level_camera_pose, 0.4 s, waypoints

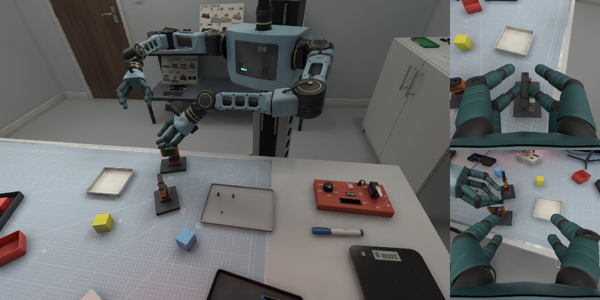R -370 397 811, 10 57 -82, -99 0 -12, 75, tips 19 -46 131, 19 46 131, -19 46 131, -19 -46 131. L -248 480 666, -79 60 -10, -13 0 99, 29, tips 19 22 131, 19 -23 131, -19 -12 130, -19 11 129. Base. Camera 616, -4 63 78, 100 6 0
R408599453510557418401500488075t500500500i500500500m500500500r500500500 L438620416421560490487500599029t500500500i500500500m500500500r500500500 B500500500

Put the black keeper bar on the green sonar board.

L438622419420559489486500599029m500515493r500485492
